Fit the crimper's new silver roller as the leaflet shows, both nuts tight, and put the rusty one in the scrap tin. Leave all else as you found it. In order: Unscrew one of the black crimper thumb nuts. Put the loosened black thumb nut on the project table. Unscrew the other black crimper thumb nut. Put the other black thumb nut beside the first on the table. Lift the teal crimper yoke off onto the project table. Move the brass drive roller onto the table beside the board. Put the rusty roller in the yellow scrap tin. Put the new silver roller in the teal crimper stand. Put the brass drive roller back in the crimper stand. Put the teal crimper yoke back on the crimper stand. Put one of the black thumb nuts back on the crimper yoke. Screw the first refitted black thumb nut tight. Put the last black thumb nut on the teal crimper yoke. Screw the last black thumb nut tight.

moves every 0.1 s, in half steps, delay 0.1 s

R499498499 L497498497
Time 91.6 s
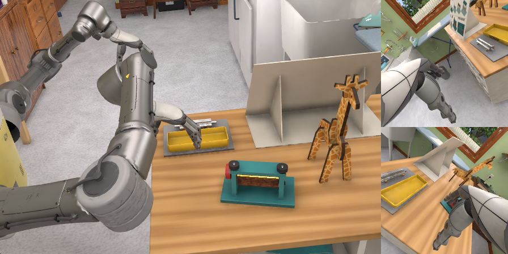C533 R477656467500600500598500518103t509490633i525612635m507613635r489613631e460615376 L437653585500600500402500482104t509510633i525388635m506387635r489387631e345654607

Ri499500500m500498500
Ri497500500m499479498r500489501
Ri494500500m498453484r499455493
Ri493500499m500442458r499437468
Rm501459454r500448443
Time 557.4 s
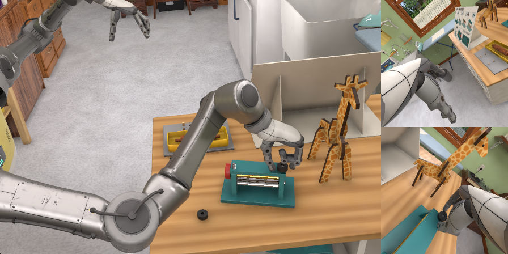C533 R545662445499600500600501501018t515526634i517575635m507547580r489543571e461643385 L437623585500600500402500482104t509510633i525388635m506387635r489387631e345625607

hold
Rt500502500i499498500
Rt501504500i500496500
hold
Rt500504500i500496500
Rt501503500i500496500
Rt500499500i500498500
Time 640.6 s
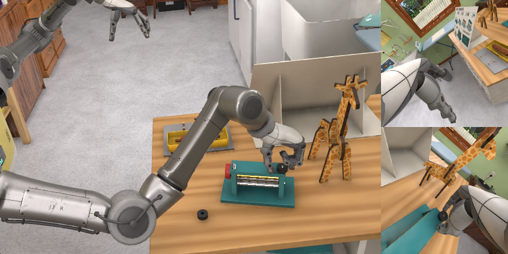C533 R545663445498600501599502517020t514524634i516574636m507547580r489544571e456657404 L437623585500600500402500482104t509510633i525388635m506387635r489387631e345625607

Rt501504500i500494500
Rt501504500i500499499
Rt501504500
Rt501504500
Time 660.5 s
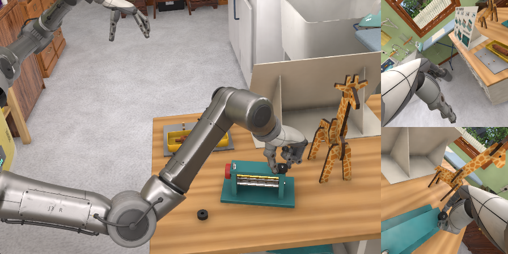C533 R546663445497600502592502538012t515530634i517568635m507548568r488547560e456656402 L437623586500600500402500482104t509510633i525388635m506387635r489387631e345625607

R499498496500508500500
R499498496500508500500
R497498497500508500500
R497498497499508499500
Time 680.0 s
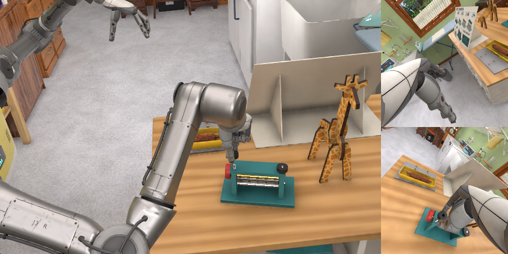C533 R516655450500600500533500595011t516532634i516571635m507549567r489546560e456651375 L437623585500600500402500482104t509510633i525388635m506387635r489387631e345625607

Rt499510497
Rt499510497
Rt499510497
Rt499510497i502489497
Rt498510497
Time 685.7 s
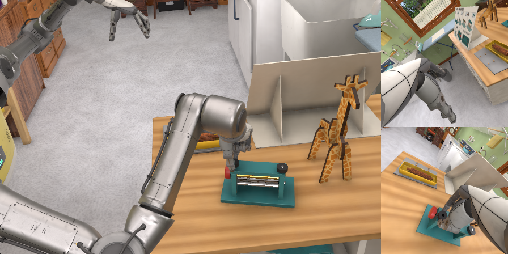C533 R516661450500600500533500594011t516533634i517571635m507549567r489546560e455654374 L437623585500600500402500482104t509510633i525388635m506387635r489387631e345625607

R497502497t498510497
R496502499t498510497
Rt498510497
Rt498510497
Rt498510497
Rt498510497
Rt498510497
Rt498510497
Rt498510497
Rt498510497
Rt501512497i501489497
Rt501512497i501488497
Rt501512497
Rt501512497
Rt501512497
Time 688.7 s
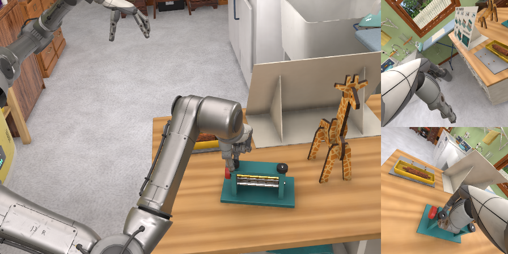C533 R516662450500600500545499590010t516533634i516571635m507549567r489546560e453656373 L437623585500600500402500482104t509510633i525388635m506387635r489387631e345625607

R497500497500532500500t501511497
R497502497500532500500t501511497
R496502499500532500500t501511497
R497500500500532500500t501511497
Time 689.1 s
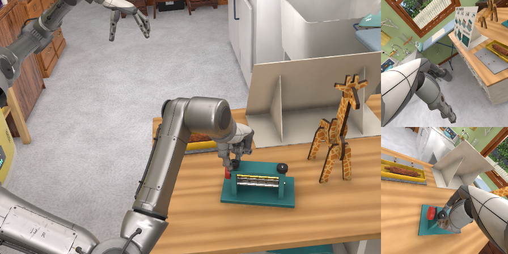C533 R516662450500600500564499577010t516533634i516571635m507549567r489546560e452659374 L437623585500600500402500482104t509510633i525388635m506387635r489387631e345625607

R499500499500532500500t501511497
R497500497500532500500t501511497
R497500497500532500500t501511497
R497502500499532501500t501511497
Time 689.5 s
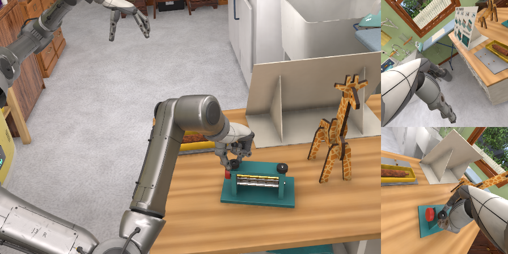C533 R516662450500600501580499560010t516533634i517571635m507549567r489546560e452661376 L437623585500600500402500482104t509510633i525388635m506387635r489387631e345625607

R497500500499532501500t501511497
R497500497500532500500t501511497
R497500497500532500500t501511497
R496500499500532500500t501511497
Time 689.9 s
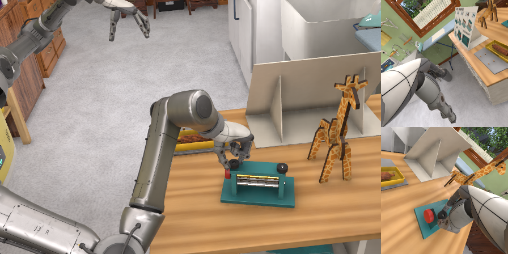C533 R516662450500600501592500540010t516533634i517571635m507549567r489546560e452662380 L437623585500600500402500482104t509510633i525388635m506387635r489387631e345625607

R497500500500532500500t501511497
R497500500500528500500t501511497
R497500497497516500500t501511497
Rt501511497
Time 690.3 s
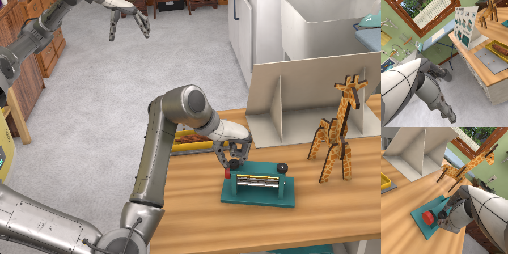C533 R516662450500600501598500520010t516533634i516571635m507549567r489546560e452663384 L437623585500600500402500482104t509510633i525388635m506387635r489387631e345625607

R497500497500502500500t501511497
Rt501511497
Rt501511497
R499500499500508500500t501511497
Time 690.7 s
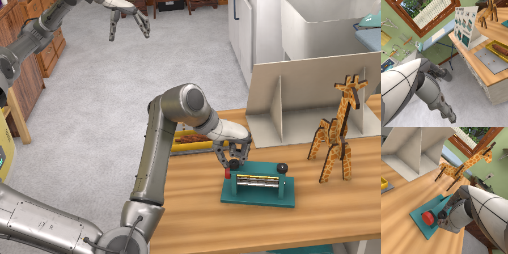C533 R516662450500600501598500518010t516533634i517571635m507549567r489546560e452663384 L437623585500600500402500482104t509510633i525388635m506387635r489387631e345625607

R499502499500536500500t501511497
R499502499500566500500t501511497
R499498499500488500500t501511497
Rt501511497
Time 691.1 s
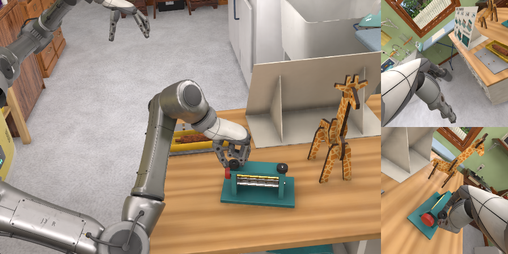C533 R516662451500600501600500493010t516533634i516572635m507549567r489546560e452663388 L437623586500600500402500482104t509510633i525388635m506387635r489387631e345625607

Rt501511497
Rt501511497
Rt501511497
R499498499t500508498i501491498
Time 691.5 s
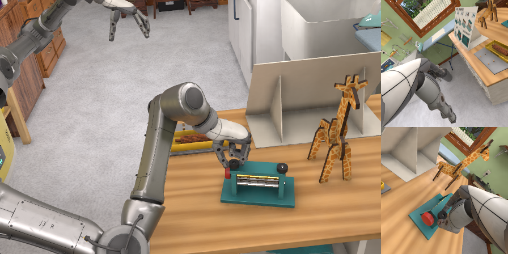C533 R516662450500600501599499513010t516533634i516571635m507549567r489546560e452663386 L437623585500600500402500482104t509510633i525388635m506387635r489387631e345625607

Rt500502499i500498499
Rt500499500i500501500
hold
Ri500501500
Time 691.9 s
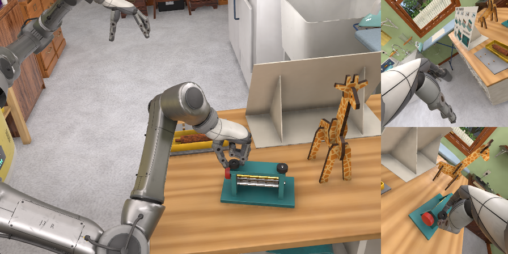C533 R516662450500600501599500513013t515531634i516573635m507549567r489546560e452663386 L437623585500600500402500482104t509510633i525388635m506387635r489387631e345625607

Rt500499500i500501500
Rt499497500i500503500
Rt499496500i500503500
Ri500502500m500499503r500499502
Rt500498500m500498507r500499506
Ri500499500m500498508r500499507
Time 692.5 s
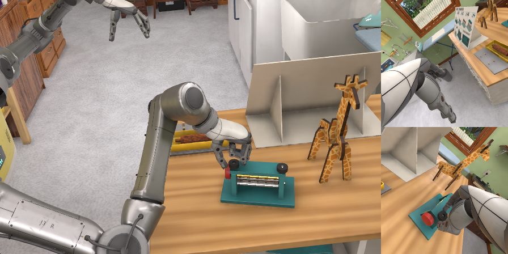C533 R516662450500600501599500513018t515527634i516576635m507548569r489546561e452663386 L437623585500600500402500482104t509510633i525388635m506387635r489387631e345625607

Rt500499500m500499507r500499506
Rm500500505r500499505
Rt500499500m500501504r500499504
Rm500500502r500499503
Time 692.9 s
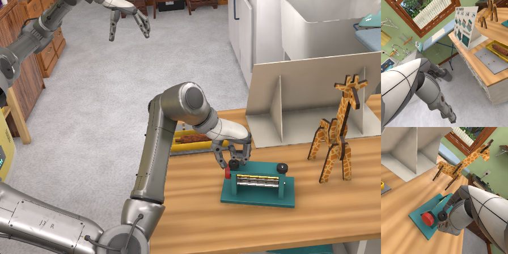C533 R516662450500600501599500513018t515526634i516576635m507546578r489544569e452663386 L437623585500600500402500482104t509510633i525388635m506387635r489387631e345625607

Rm500501502
R497498497500494500500
R497498497500476500500
R500498497500456500500
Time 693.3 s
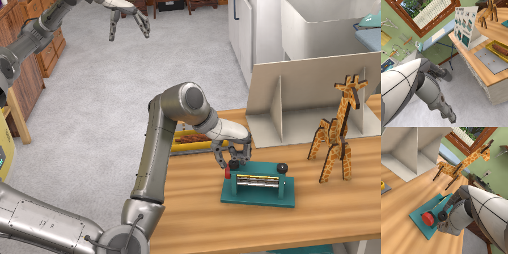C533 R516662450500600501599500517019t515526634i516575635m507547580r489543571e452663384 L437623585500600500402500482104t509510633i525388635m506387635r489387631e345625607

R500498497501446499500
R499498496501446499500
R497498497501446499500
R500496497503444500500
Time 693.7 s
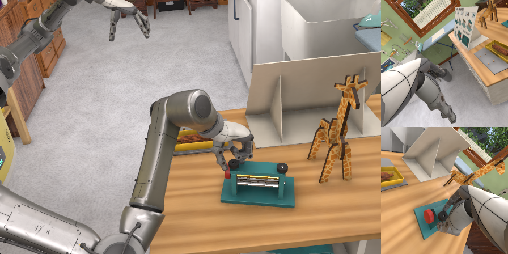C533 R516662450500600500585500552019t515526634i516575635m507547580r489543571e452661377 L437623585500600500402500482104t509510633i525388635m506387635r489387631e345625607

R500496497501444501500
R500496497500444500500
R500496497501446499500
R499498496503446500500
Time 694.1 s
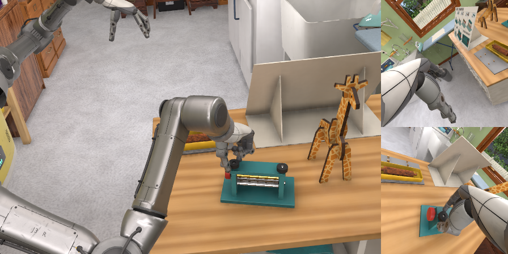C533 R516662450500600500558500582019t515526634i516575635m507547580r489543571e453657374 L437623585500600500402500482104t509510633i525388635m506387635r489387631e345625607

R499498496501446501500
R500496497500444500500
R500496497500446500500
R499496499501446501500
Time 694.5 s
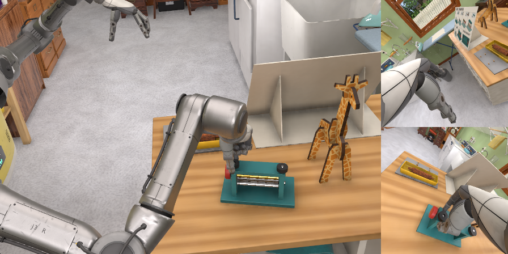C533 R516662450500600500521500598019t515526634i516575635m507547580r489543571e456651374 L437623585500600500402500482104t509510633i525388635m506387635r489387631e345625607

R497498497501446501500
R497498497500446500500
R497498497500446500500
R499498499500446500500
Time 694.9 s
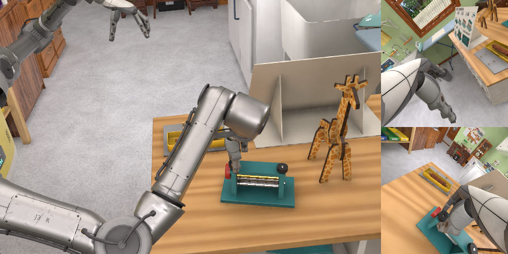C533 R516662450500600500481500598019t515526634i516575635m507547580r489543571e460644380 L437623585500600500402500482104t509510633i525388635m506387635r489387631e345625607

R499498499500446500500
R499496499500446500500
R499496499500450500500
R499498499500470500500
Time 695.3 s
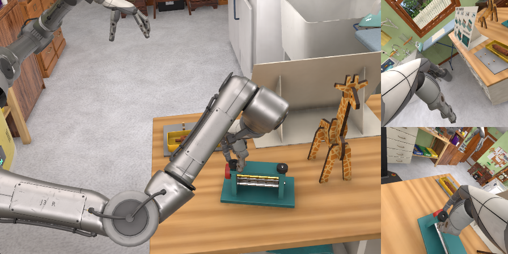C533 R516662451500600501444499583019t515526634i516575635m507547580r489543571e463636389 L437623585500600500402500482104t509510633i525388635m506387635r489387631e345625607

R497498497
hold
hold
hold
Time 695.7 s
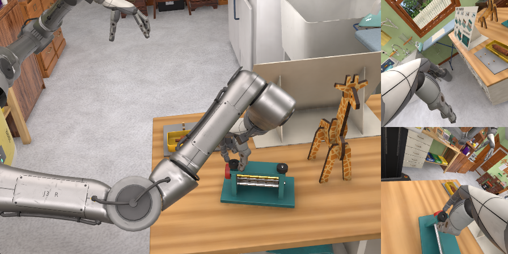C533 R516662450500600501438499578019t515526634i516575635m507547580r489543571e464635390 L437623585500600500402500482104t509510633i525388635m506387635r489387631e345625607

hold
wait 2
Rt500502500i500498500
Rt501505500i500495500
hold
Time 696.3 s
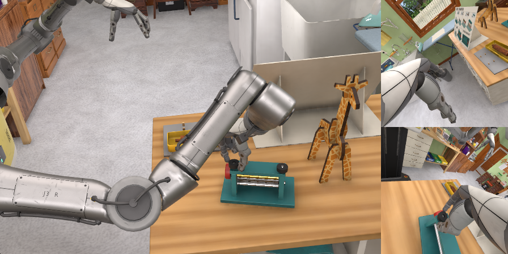C533 R516662450500600500438499578017t515527634i516574635m507547580r489543571e464635390 L437623585500600500402500482104t509510633i525388635m506387635r489387631e345625607

Rt501504500i500495500
Rt500499500i500495500
Rt500501499i500497499
Rt500507499i501493498m500500498r500500498
Rt501512497i502489496m500500496r500500497
Rt501513497i502488496r500500497
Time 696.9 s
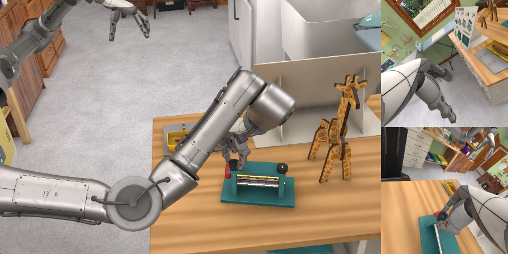C533 R516662451500600500438499578012t515530634i516570635m507547579r489543570e464635390 L437623585500600500402500482104t509510633i525388635m506387635r489387631e345625607

Rt501513497i502487497m500500497r500500497
Rt501512497m500500497r500500497
Rt501512497m500500497r500500497
Rt501512497m500500497r500500497
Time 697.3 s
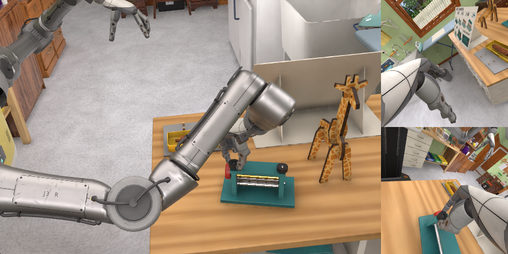C533 R516662451500600500438499578011t515531634i517569636m507548575r489544566e464635390 L437623585500600500402500482104t509510633i525388635m506387635r489387631e345625607

Rt501512497m500500497r500501497
Rt501512497m500500497r500501497
Rt501512497m500500497
Rt501512497m500500497r500501498
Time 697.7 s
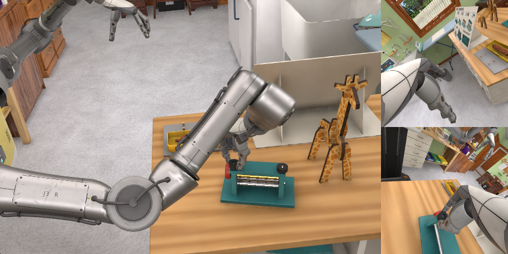C533 R516662451500600501438499578011t515531634i517569636m507548571r489544562e464635390 L437623585500600500402500482104t509510633i525388635m506387635r489387631e345625607

Rt501512497m500501497
Rt501512497r500501499
Rt501512497r500501499
R497498497500506500500t501512497
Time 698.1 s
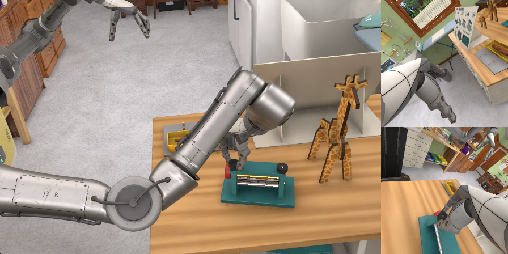C533 R516662451500600501438499578011t515531634i517569636m507549568r489546561e464635390 L437623585500600500402500482104t509510633i525388635m506387635r489387631e345625607

R497498497500530500500t501512497
R497498497500554500500t501512497
R499498496500564500500t501513497
R499498496501568499500t501513497
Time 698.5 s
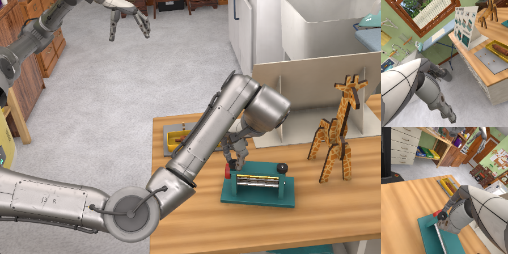C533 R516662451499600500460500592011t515531634i517569636m507549568r489546560e461641382 L437623585500600500402500482104t509510633i525388635m506387635r489387631e345625607

R497498497501572499500t501512497
R497500497501572499500t501512497
R497500497501572499500t501512497
R497498497501572499500t501512497
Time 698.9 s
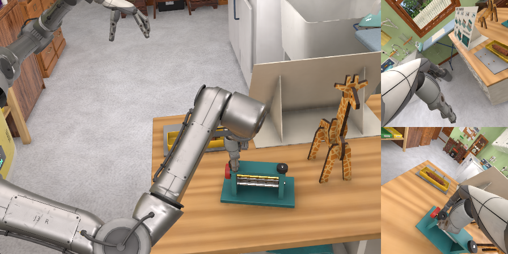C533 R516662450500600500511500599011t515531634i517569636m507549568r489546560e456650374 L437623585500600500402500482104t509510633i525388635m506387635r489387631e345625607

R497498497501572501500t501512497
R497500497501572501500t501512497
R497500497500572500500
R499500499499572499500
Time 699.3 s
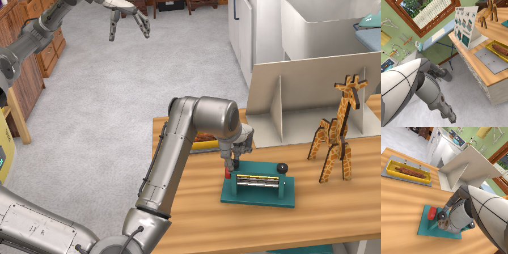C533 R516662450499600501559500581011t515531634i517570636m507549568r489546560e453656372 L437623585499600500402499482104t509510633i525388635m506387635r489387631e345625607

R499500499499572499500
R499500499499572499500
R499500499500568500500
R497498497500546500500
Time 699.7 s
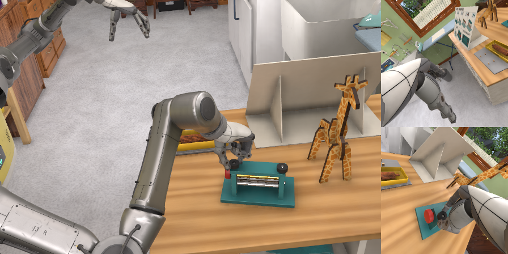C533 R516662450500600501591499540011t515531634i517569636m507549568r489546560e453660378 L437623585500600500402500482104t509510633i525388635m506387635r489387631e345625607

R499500499499520499500
hold
R497498497
R499498499500500500500t501510497i501490497
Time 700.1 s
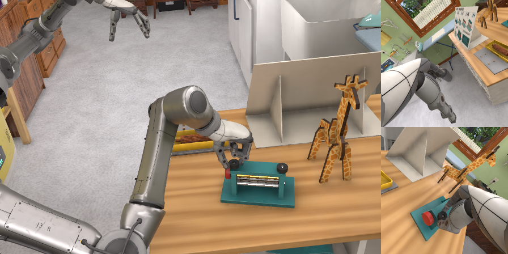C533 R516662450501600501596499527011t515531634i517569636m507549567r489546560e453660380 L437623585500600500402500482104t509510633i525388635m506387635r489387631e345625607

Rt500504499i500496499
Rt500499500i500501500
hold
Ri500501500
Rt500499500i500501500
Rt500498500i500503500
Rt499495500i500505500m500499503r500499503
Rm500498507r500499506
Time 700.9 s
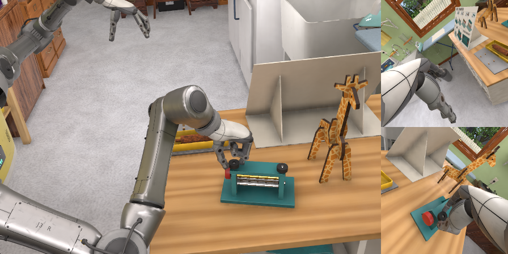C533 R516662451501600501596499527016t515528634i517573636m507549568r489546560e453660380 L437623585500600500402500482104t509510633i525388635m506387635r489387631e345625607

Rt500499500m500498508r500499506
Rm499499507r500499506
Rm499501505r500499505
Ri500499500m500500502r500499504
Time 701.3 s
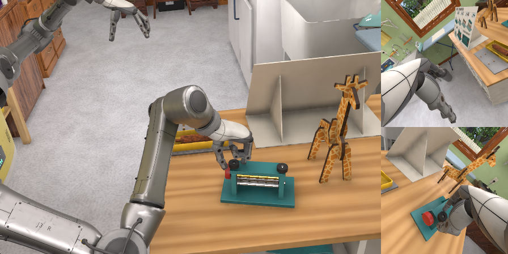C533 R516662451501600501596499527019t514526634i517576636m507546577r489544568e453660380 L437623585500600500402500482104t509510633i525388635m506387635r489387631e345625607

Rm500500502
Rm500500502
hold
R497498497500498500500
R499498496500478500500
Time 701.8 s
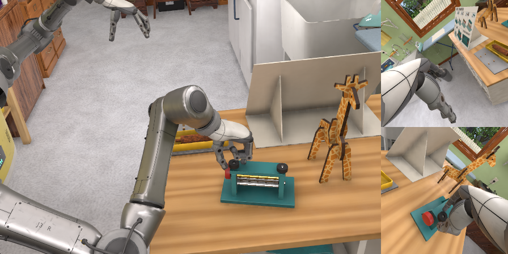C533 R516662451501600501596499527019t514526634i517576636m507547580r489544571e453660380 L437623585500600500402500482104t509510633i525388635m506387635r489387631e345625607

R499500496500452500500
R499498496501440499500
R499498496503438500500
R499498496501438501500
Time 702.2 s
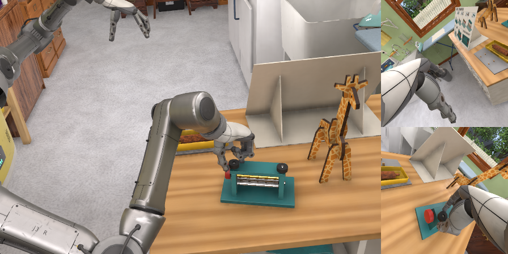C533 R516662450500600501579499561019t514526634i517576636m507547580r489544571e453658374 L437623585500600500402500482104t509510633i525388635m506387635r489387631e345625607

R499498496500438500500
R500498497501436499500
R500496497503436500500
R500496497503440500500
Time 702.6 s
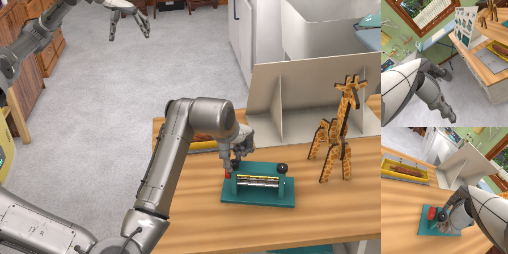C533 R516662450500600501543499590019t514526634i517576636m507547580r489544571e454653371 L437623585500600500402500482104t509510633i525388635m506387635r489387631e345625607

R499496496501460501500
hold
hold
hold
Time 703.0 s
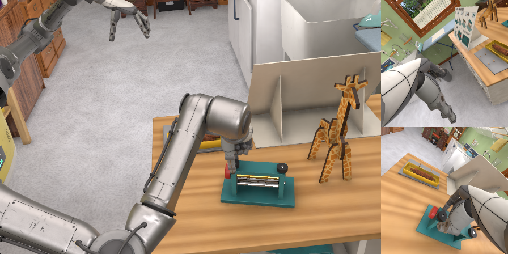C533 R516662450499600501527499596019t514526634i517576636m507547580r489544571e456650371 L437623585500600500402500482104t509510633i525388635m506387635r489387631e345625607

R499500499
hold
hold
R497498497
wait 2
Rt500502500i499497500
R499498499t501505500i500494500
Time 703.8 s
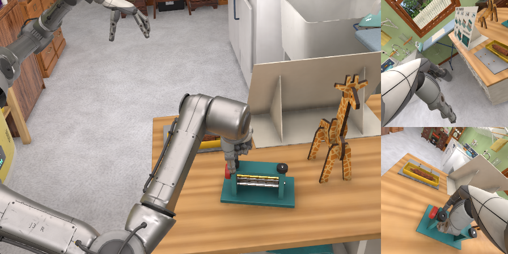C533 R516662450499600501527499596019t514526634i517575636m507547580r489544571e455650371 L437623585500600500402500482104t509510633i525388635m506387635r489387631e345625607

Rt501505500i500493500
Rt501505500i501493500
Rt500500499i500497499
Rt500505499i500493498
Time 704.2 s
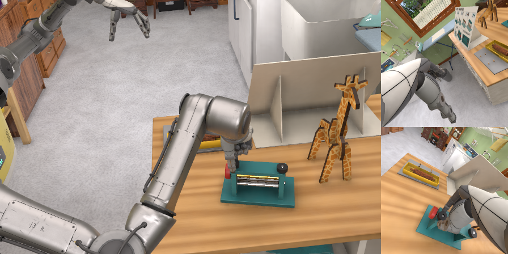C533 R516662451499600501527499596012t515530634i516570636m507547580r489544571e456650371 L437623585500600500402500482104t509510633i525388635m506387635r489387631e345625607

Rt501510497i501488496m500500497r500500497
Rt501513497i502485496
Rt501512497m500500496r500500497
Rt501512497m500500497r500500497
Rt501512497m500500497r500500497
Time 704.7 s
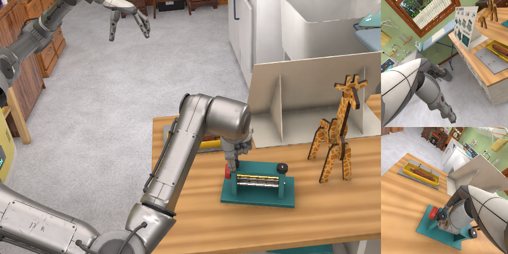C533 R516662451499600501527499596011t515531634i516569636m507547576r489544567e456650371 L437623585500600500402500482104t509510633i525388635m506387635r489387631e345625607

Rt501512497m500500497r500500497
Rt501512497m500500497r500501497
Rt501512497m500500497r500501497
Rt501512497m500500497r500501497
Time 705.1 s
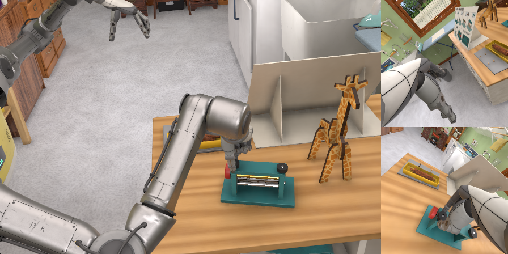C533 R516662451499600501527499596011t515531634i516569636m507547572r489545563e456650371 L437623585500600500402500482104t509510633i525388635m506387635r489387631e345625607

Rt501512497m500500497
Rt501512497m500501497r500501498
Rt501512497
Rt501512497m500501498r499502499
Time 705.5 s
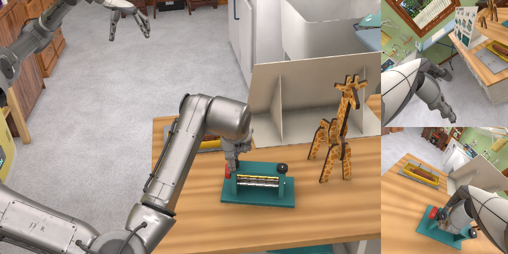C533 R516662451499600501527499596011t515531634i516569636m507548568r489546560e456650371 L437623585500600500402500482104t509510633i525388635m506387635r489387631e345625607

Rt501512497
R497498497501502499500t501512497
R497498497500522500500t501512497
R497498497500546500500t501512497
R497498497500560500500t501512497
